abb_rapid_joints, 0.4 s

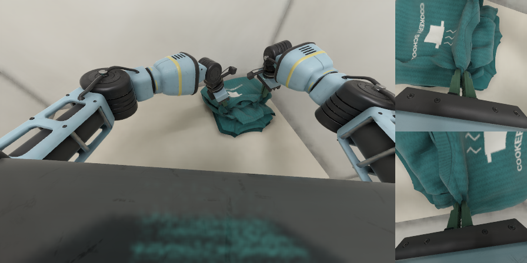R joints 98 18 -84 37 -110 84 -90, 675 -294 912, 7 -19 -98, 94 34 0, 4. L joints 99 0 -96 54 95 -54 -19, 601 -93 911, 15 -42 -89, -94 -34 0, 6. Torso joints 469. Base. Camera 141 5 1374, 53 4 -85, 7 -100 0
T_ROB_R: MoveAbsJ [97.9,17.6,-83.9,36.5,-110.3,83.7,-89.7], vmax, fine, tool0;
T_ROB_R: g_MoveTo 4.3;
T_ROB_L: MoveAbsJ [99.4,0.1,-96.5,53.6,95.4,-53.9,-19.4], vmax, fine, tool0;
T_ROB_L: g_MoveTo 6.3;
Set_torso [469.2];
Set_base [0.0,0.0,0.0];

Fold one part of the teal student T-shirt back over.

T_ROB_R: MoveAbsJ [98.4,19.3,-83.7,40.3,-110.9,82.7,-87.4], vmax, fine, tool0;
T_ROB_R: g_MoveTo 0.0;
T_ROB_L: MoveAbsJ [100.8,0.7,-97.2,55.6,93.3,-53.0,-17.4], vmax, fine, tool0;
T_ROB_L: g_MoveTo 6.0;
Set_base [0.2,-0.2,0.0];
